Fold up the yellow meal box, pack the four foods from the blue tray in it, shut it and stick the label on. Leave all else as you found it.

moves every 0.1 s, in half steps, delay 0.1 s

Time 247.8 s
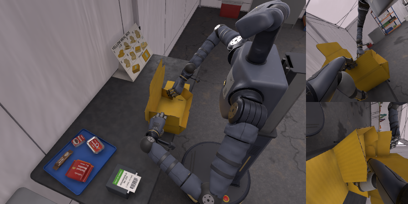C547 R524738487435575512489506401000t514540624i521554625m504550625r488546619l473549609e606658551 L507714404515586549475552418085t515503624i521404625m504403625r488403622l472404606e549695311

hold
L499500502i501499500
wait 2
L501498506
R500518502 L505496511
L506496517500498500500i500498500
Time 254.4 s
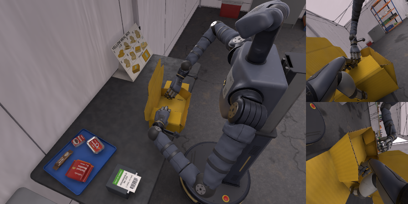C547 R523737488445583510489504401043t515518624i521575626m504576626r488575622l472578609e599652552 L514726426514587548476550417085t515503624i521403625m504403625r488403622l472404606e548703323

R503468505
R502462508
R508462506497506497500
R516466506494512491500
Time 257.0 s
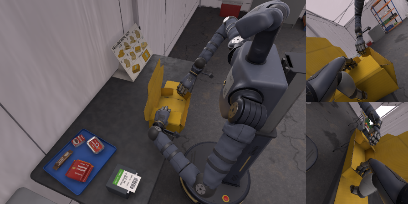C547 R547734488472596507448491415036t516521624i521571626m504572626r488572622l472574609e618646553 L514726426514587548476550417085t515503624i521403625m504403625r488403622l472404606e548703323

Rt500504500i500494500m500494500r500495500l500494500
Rt500504500i500494500m500494500r500495500l500495500
Rt500504500i500494500m500494500r500495500l501495500
Rt500504500i500494500m500494500r500495500l501495500
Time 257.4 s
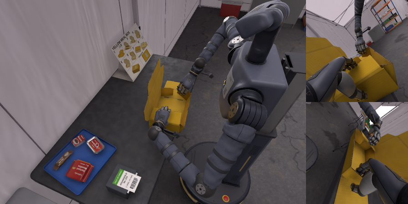C547 R547734488472596507448491415024t515526624i521564626m504565626r488566622l472567609e618646553 L514726426514587548476550417085t515503624i521403625m504403625r488403622l472404606e548703323

Rt500505500i500493500m500494500r500495500l500495500 Lm501511500
Rt500505500i500493500m500494500r500495500l500496500
Rt500505500i500493500m500494500r500495500l500496500
Rt500505500i500494499m500494499r500495500l500496500
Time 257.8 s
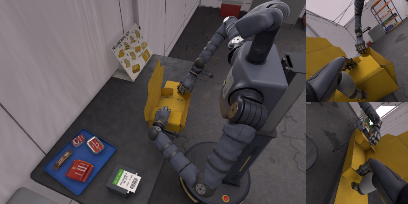C547 R547734488472596507448491415009t515532624i521555626m504557626r488559622l473561609e618646553 L514726426514587548476550417085t515503624i521403625m504403625r488403622l472404606e548703323

Rt500505500m500495499r500495500l500496500
Rt500505500r500495500l500496500
Rt500506498i500496498r500491500l500491500
Rt502517493i499489495m500497498 Lm500511500
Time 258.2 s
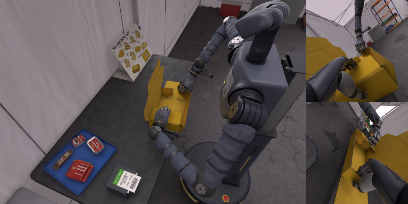C547 R547734488472596507448491415001t515536625i521552626m504551625r488553622l472556609e618646553 L514726426514587548476550417085t515503624i521403625m504403625r488403622l472404606e548703323

Rt503527487i498482492m501494496
Rt503529486i498480491m501493496
Rr501495497
Ri496480491r501494497
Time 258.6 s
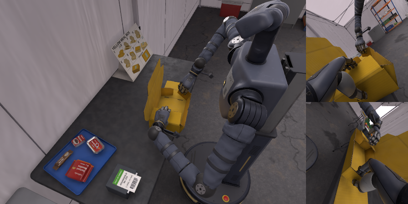C547 R546734488472596507448491415000t516539623i522552626m505550624r488548622l472549609e618646553 L514726426514587548476550417085t515503624i521403625m504403625r488403622l472404606e548703323

hold
Rr501496498
Lm500510500
hold
R498500500501498498500
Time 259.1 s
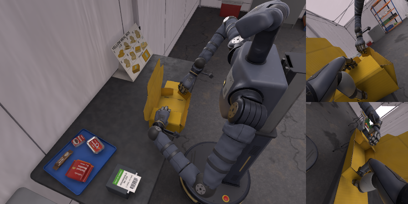C547 R547734488472596506448491415000t516538624i522551626m505550624r488547622l473549609e618646553 L514726426514587548476550417085t515503624i521403625m504403625r488403622l472404606e548703323

R494502501500496494500
R492504502500494492500
R490504500500494490500
R490504500499492488500e469496501 L500504498498500500500m500506500
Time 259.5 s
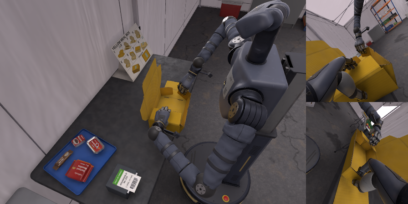C547 R546734488476597506450493414000t516538624i522551626m505550624r488547622l473549609e616646553 L514727426514587547476549416083t515503624i521403625m504407625r488403622l472404606e548703323

R490504500499490488500e466494502 Lm500503500
R490504500499490488500 Lm500501500
R489504499499490488500i497480490 Lm501501500
R489506499499490488500 Lm501499500
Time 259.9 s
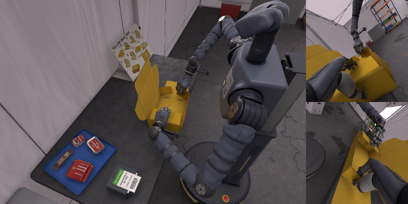C547 R544735487485599503456496410000t516538624i522551626m505550624r488547622l473549609e610646553 L514727425514587547476549416082t515503624i521403625m504409625r488403622l472404606e548704323

R490506500499492488500 Lm501498500
R492506500499492488500 Lm500497501
R492506500497490488500 Lm500497501
R492508500497490488500 Lm500497501
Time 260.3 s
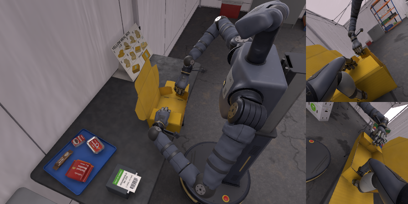C547 R542735487494600501462499408000t516538624i522551626m505549624r488547621l473549609e603646553 L514727425513587547476549416083t515503624i521403625m504407625r488403622l472404606e548704323

R492508500498492490500
R493506498498494492500 Lm500498500
R496504499499496494500
R498504500
